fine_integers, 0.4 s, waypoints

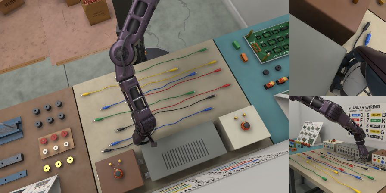R 21 -659 27, 45 -1 -89, -85 -30 -42, 1, tips 14 29 90, 16 47 92, 5 38 52, -9 36 47, -19 35 43. Base. Camera 64 -792 965, -7 35 -93, 100 6 -5
2055,-65905,2749,-22754,16748,-5524,106,1351,2912,8984,1595,4742,9159,523,3814,5244,-865,3575,4683,-1872,3476,4252,0,0,0

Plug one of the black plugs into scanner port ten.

2458,-66451,2771,-22796,16680,-5540,0,1686,4097,8389,1794,3564,8434,524,3817,5237,-877,3598,4707,-1846,3476,4244,5,-6,4
